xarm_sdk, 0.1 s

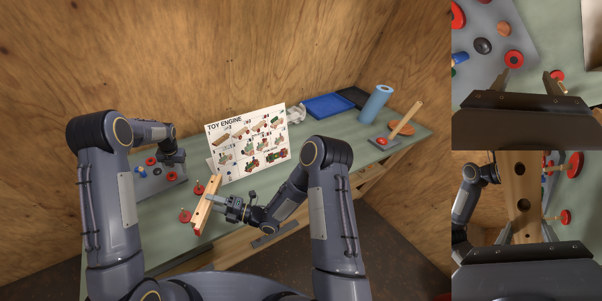R 394 97 134, 23 97 1, -1 1 -100, 56. L 560 278 95, 0 -1 -100, 3 -100 1, 70. Base. Camera 54 8 770, 69 6 -72, 9 -100 0
right.set_servo_cartesian([393.9, 97.4, 134.0, -89.7, 0.5, -13.5])
right.set_gripper_position(432)
left.set_servo_cartesian([559.6, 278.3, 94.8, 179.7, 0.0, 1.5])
left.set_gripper_position(539)
base.move(0.0, 0.0, 0.0)

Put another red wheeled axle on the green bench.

right.set_servo_cartesian([418.3, 134.3, 141.9, -89.6, 0.5, -13.5])
right.set_gripper_position(354)
left.set_servo_cartesian([569.7, 303.9, 75.9, 179.9, -0.2, 1.4])
base.move(0.0, -0.2, 0.0)
